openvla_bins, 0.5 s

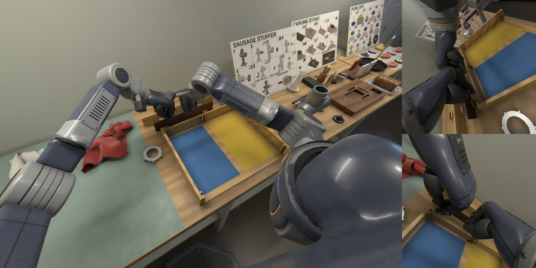R -55 -86 679, 0 64 77, -50 -66 55, 0, tips 12 50 121, 20 46 124, 4 51 125, -12 51 122, -28 53 110. L -130 -55 648, 0 64 77, -85 41 -33, 0, tips 14 -57 118, 21 -47 123, 4 -50 124, -12 -51 122, -27 -53 109. Base. Head -30 50. Camera 1436, 0 -64 -77

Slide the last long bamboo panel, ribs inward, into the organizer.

173 101 137 128 128 128 30 126 104 136 129 145 132 128 140 131 128 136 128 128 135 128 128 121 120 128 128 128 28 126 151 135 129 113 132 127 117 130 128 122 128 128 121 128 128 128 128 128 128
